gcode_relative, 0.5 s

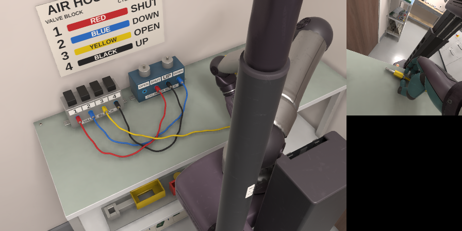R 353 -241 4, -4 -24 -97, -99 15 0, 10, tips 18 29 107, 18 65 108, 6 43 74, -10 40 66, -21 39 59. Base. Camera -266 365 964, 60 -30 -74, -47 -88 -3

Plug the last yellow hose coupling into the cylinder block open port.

G91 G1 X0.1 Y0.2 Z-4.3 A0.0 B0.0 C0.0 S3.9
M100 (thumb) 0.4 4.1 -0.4
M100 (index) 1.5 -4.4 -0.4
